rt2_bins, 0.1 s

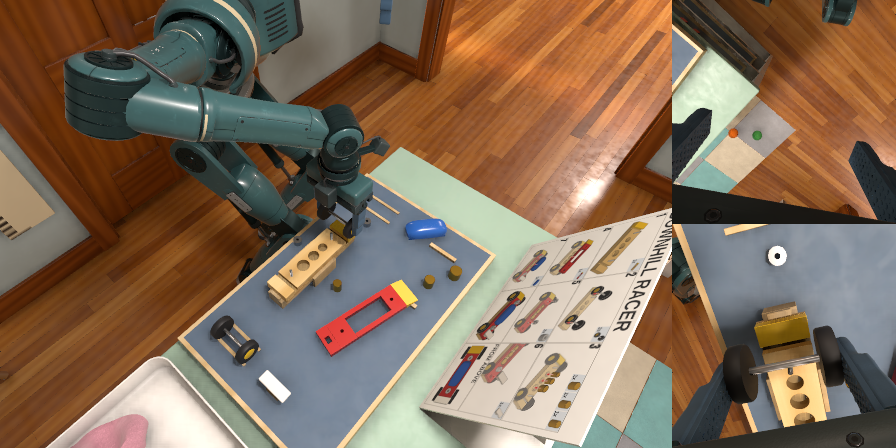R 328 -393 118, 0 1 -100, 86 -50 0, 76. L 352 -15 332, 0 0 -100, 0 100 0, 110. Base. Camera 420 -870 758, -12 58 -81, 98 20 0

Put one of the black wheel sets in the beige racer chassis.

0 129 128 123 128 128 128 90 128 128 128 128 128 128 0 128 128 128
